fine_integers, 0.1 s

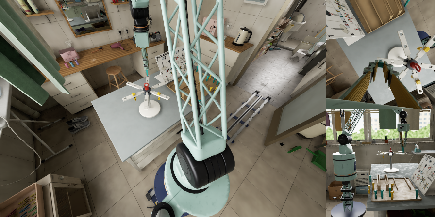R 737 -226 1173, 0 0 -100, -81 59 0, 21. Base. Camera 39 163 1643, 48 -38 -79, -62 -78 0
73703,-22639,117292,-14279,27982,7,2059,0,0,0

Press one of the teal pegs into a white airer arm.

73625,-22576,116492,-14227,27879,-61,0,-1,7,2
